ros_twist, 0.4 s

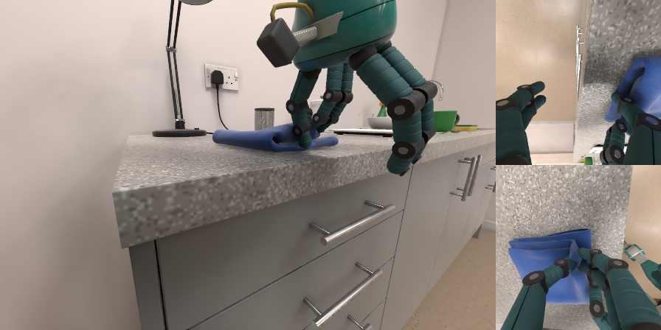R 510 -9 953, 8 8 -99, -72 -69 -11, 0, tips 0 -12 146, 12 7 147, -12 5 148. L 420 -36 927, 31 -24 -92, 70 71 5, 100, tips 0 59 146, 12 -57 147, -12 -58 147. Camera 185 22 950, 95 23 -22, 24 -97 0

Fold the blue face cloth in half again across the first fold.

right_twist: {linear: {x: 0.003, y: -0.004, z: 0.000}, angular: {x: 0.00, y: 0.00, z: 0.00}}
right_gripper: {position: 0.000}
right_thumb: {thumb_x: 0.000, thumb_y: 0.000, thumb_z: 0.000}
right_index: {index_x: 0.000, index_y: 0.000, index_z: 0.000}
right_middle: {middle_x: 0.000, middle_y: 0.000, middle_z: 0.000}
left_twist: {linear: {x: 0.002, y: 0.003, z: -0.005}, angular: {x: 0.00, y: 0.00, z: 0.00}}
left_gripper: {position: 0.100}
left_thumb: {thumb_x: 0.000, thumb_y: 0.000, thumb_z: 0.000}
left_index: {index_x: 0.000, index_y: 0.000, index_z: 0.000}
left_middle: {middle_x: 0.000, middle_y: 0.000, middle_z: 0.000}
